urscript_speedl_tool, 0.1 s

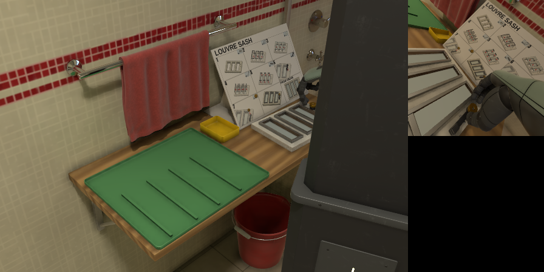R 407 781 1424, 1 100 0, -88 0 48, 31, tips 20 30 148, 30 80 150, 9 81 149, -13 48 80. Base. Camera 832, 0 55 84, 100 0 0

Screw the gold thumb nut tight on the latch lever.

speedl(in_tool([0.004, 0.007, 0.023, 0.00, 0.00, 0.00]), a=5)
rq_move(188)
set_thumb([0.000, 0.000, 0.000])
set_index([0.000, 0.000, 0.000])
set_middle([0.000, 0.000, 0.000])
set_ring([0.000, 0.000, 0.000])
set_base([0.000, 0.000, 0.00])
